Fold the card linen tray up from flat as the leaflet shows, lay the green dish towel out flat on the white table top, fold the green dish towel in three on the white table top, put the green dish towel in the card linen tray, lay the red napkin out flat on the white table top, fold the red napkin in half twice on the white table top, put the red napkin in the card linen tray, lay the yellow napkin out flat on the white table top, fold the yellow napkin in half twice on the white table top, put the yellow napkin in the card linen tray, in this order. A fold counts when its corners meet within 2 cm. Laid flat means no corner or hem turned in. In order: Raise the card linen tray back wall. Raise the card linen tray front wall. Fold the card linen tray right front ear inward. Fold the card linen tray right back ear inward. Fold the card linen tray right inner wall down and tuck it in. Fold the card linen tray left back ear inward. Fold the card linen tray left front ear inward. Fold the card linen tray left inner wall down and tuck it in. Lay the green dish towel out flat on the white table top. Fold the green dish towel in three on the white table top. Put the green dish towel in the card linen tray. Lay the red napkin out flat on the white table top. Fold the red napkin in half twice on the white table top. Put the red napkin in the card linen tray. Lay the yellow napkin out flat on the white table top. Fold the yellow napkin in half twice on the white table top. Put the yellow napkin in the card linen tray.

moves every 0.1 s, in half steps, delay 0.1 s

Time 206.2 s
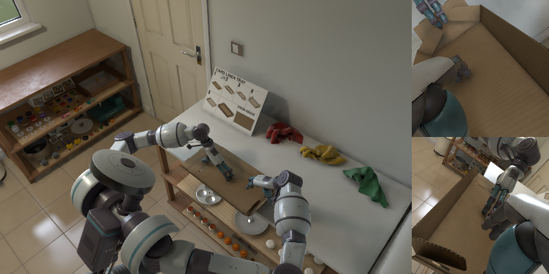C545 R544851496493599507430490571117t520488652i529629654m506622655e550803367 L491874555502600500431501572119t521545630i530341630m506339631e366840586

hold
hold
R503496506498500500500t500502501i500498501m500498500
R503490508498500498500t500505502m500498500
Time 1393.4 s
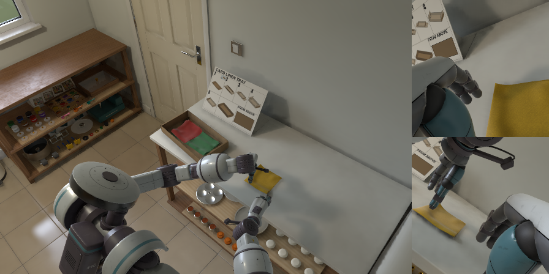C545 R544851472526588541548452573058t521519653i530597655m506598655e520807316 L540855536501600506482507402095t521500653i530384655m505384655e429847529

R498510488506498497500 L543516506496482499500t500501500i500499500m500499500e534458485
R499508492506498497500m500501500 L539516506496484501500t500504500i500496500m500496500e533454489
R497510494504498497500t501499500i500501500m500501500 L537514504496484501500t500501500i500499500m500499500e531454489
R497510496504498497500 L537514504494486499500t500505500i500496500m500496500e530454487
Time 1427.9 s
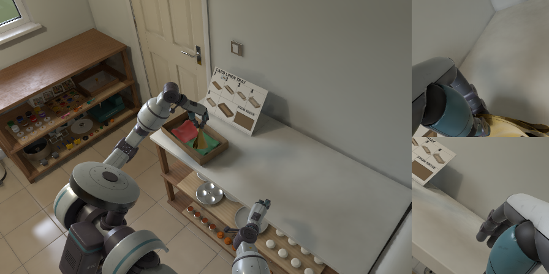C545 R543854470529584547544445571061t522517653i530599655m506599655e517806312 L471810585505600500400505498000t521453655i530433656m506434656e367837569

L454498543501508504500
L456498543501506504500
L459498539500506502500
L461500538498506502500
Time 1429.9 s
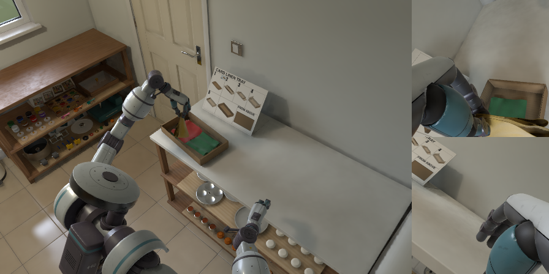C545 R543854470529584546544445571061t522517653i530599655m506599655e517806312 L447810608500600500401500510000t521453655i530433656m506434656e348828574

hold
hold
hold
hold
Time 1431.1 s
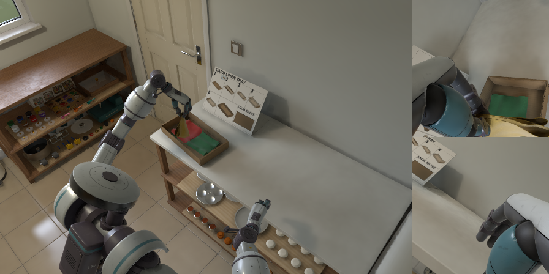C545 R543854470529584546544445571061t522517653i530599655m506599655e517806312 L448812611498600500401498511000t521453655i530433656m506434656e349828574

L504524512501500506500
L505528507501500506500
L505532503501500508500
L504536501502500510500
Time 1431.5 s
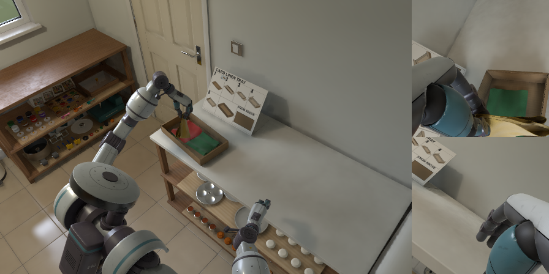C545 R543854470529584546544445571061t522517653i530599655m506599655e517806312 L448818614494600500401494511000t521453655i530433656m506434656e350828574

L506538501502500510500
L514538498502500510500
L523536494502500510500
L531530493501500508500
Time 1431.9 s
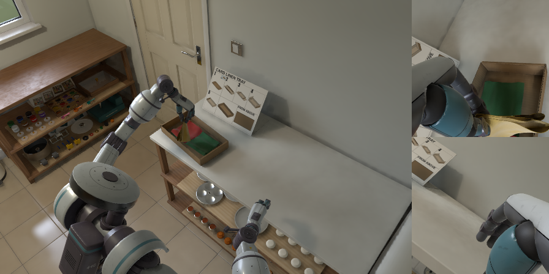C545 R543854470529584546544445571061t522517653i530599655m506599655e517806312 L450826614486599501402486511000t521453655i530433656m506434656e352830574

L535524491501500506500
L535520491503500506500
L535516491503500506500
L533516493501500506500
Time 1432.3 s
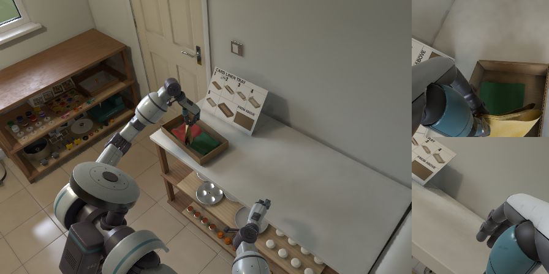C545 R543854470529584546544445571061t522517653i530599655m506599655e517806312 L457831612482598502402481511000t521453655i530433656m506434656e358830573

L531518493501500504500
L529518492501500504500
L525518492
L521516495500500502500
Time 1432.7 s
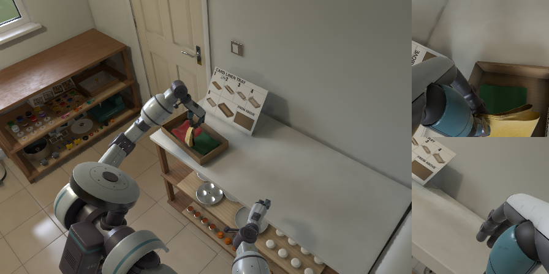C545 R543854470529584546544445571061t522517653i530599655m506599655e517806312 L463834610478598502403478511000t521453655i530433656m506434656e363830572

L519516493500500502500
L519514493500500502500
L519512495500500502500
L512508498
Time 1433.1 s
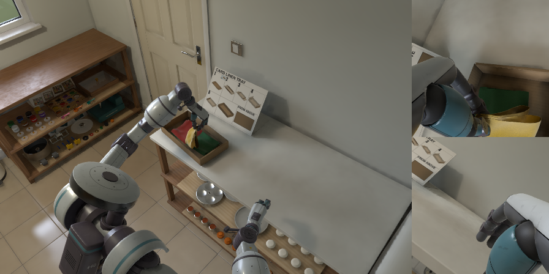C545 R543854470529584546544445571061t522517653i530599655m506599655e517806312 L467837609477597502403476511000t521453655i530433656m506434656e367831571

hold
hold
L500500500
hold
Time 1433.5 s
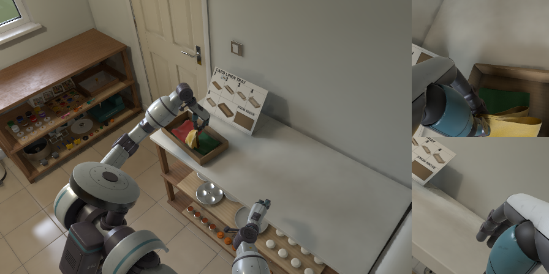C545 R543854470529584546544445571061t522517653i530599655m506599655e517806312 L468838609476597502403476511000t521453655i530433656m506434656e368831571

hold
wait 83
L506506499
L514510496
L517516493
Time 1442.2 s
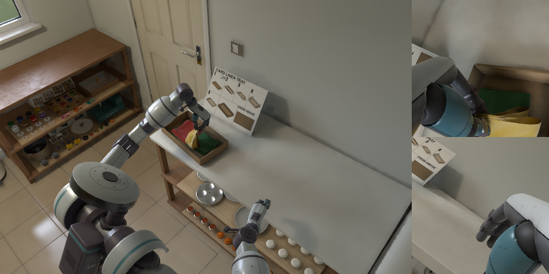C545 R543854470529584546544445571061t522517653i530599655m506599655e517806312 L469839609476597502403476511000t521453655i530433656m506434656e368831571

L515516494
L516520496
L517520495
L519522493
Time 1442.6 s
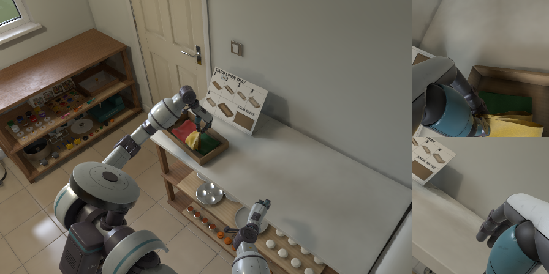C545 R543854470529584546544445571061t522517653i530599655m506599655e517806312 L472842608476597502403476511000t521453655i530433656m506434656e371833570

L521524493
L521528493500500498500
L521528493
L519528493502500498500
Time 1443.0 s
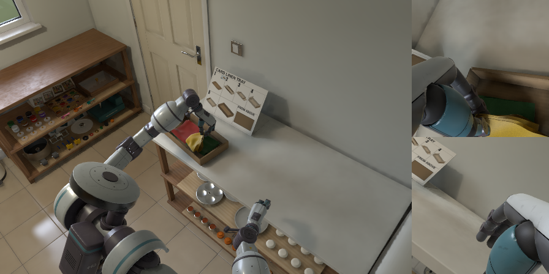C545 R543854470529584546544445571061t522517653i530599655m506599655e517806312 L477848606477597502403477511000t521453655i530433656m506434656e373835569

L521530493502500498500
L519530493
L515530494
L514528496
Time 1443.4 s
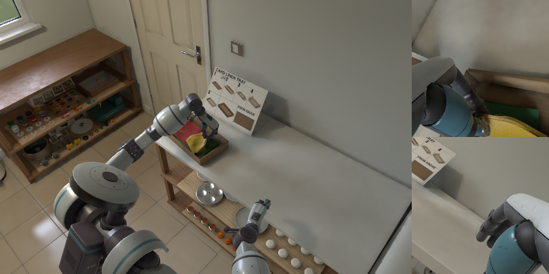C545 R543854470529584546544445571061t522517653i530599655m506599655e517806312 L481854605477597502403477511000t521453655i530433656m506434656e375838567

L512526496
L512522496
L511522494
L511520494
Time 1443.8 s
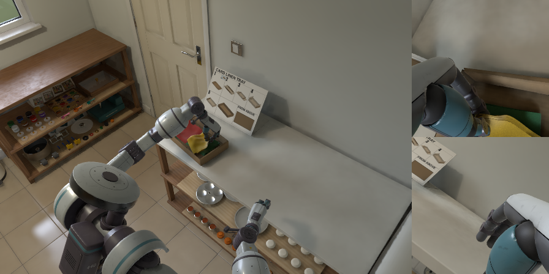C545 R543854470529584546544445571061t522517653i530599655m506599655e517806312 L483859604478597503403477511000t521453655i530433656m506434656e376840566

L510518497
L506510499
hold
hold
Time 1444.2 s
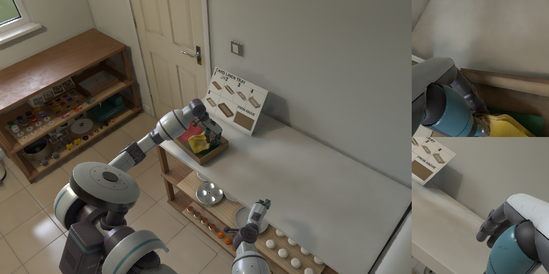C545 R543854470529584546544445571061t522517653i530599655m506599655e517806312 L485862603478597503403478511000t521453655i530433656m506434656e377842565

L498500500
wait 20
L504502499499500496500
L506502497499500494500
L508502497499500492500
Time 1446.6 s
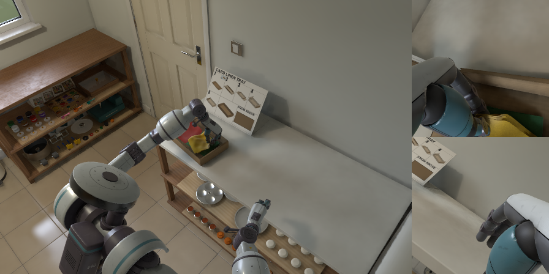C545 R543854470529584546544445571061t522517653i530599655m506599655e517806312 L485862603479598502403478511000t521453655i530433656m506434656e377842565

L508500497499500492500i500511496
Lt501487496i500508497m500504498
L502500498t500492497i500505498m500503498
L502500498500500498500t500499498i500499499m500498499
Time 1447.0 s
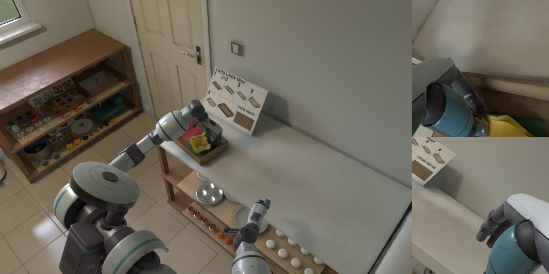C545 R543854470529584546544445571061t522517653i530599655m506599655e517806312 L486862603483599502402483511000t521453655i530433656m506434656e376844565

Lt500496499i500502499m500501499
L502500498t500498499i499499499m500498499
L502498500500500498500t500498499
L504498499499500496500t500502498i499496498m500495499
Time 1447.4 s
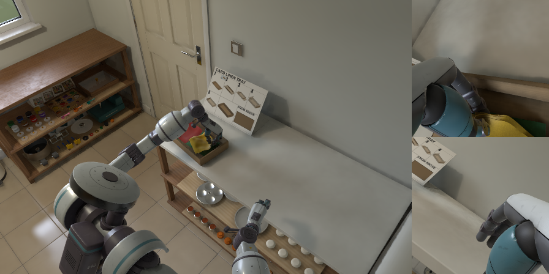C545 R543854470529584546544445571061t522517653i530599655m506599655e517806312 L487862602484599502402484511001t521454654i530432655m506432655e375844565

L504496499499500496500t500499498i500500499m500498499
L508494499499500496500t501503499i500496499m500496500
L510490498499500494500t500504500i500497500
L514482496499500494500t500507501i500494501m500494501
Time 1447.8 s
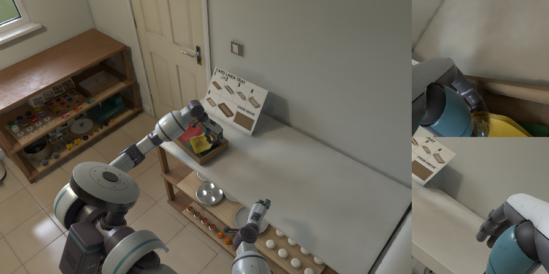C545 R543854470529584546544445571061t522517653i530599655m506599655e517806312 L488861602486599501402486511004t521454652i529429654m506429654e375844564

L516472496499500494500t500504501i500497501m500497500e505488503
L514466498499500494500t500506501i500495501m500495500
L508464501t500502500i500498500m500499500
L504464501500500498500t500505500i500496500m500496500
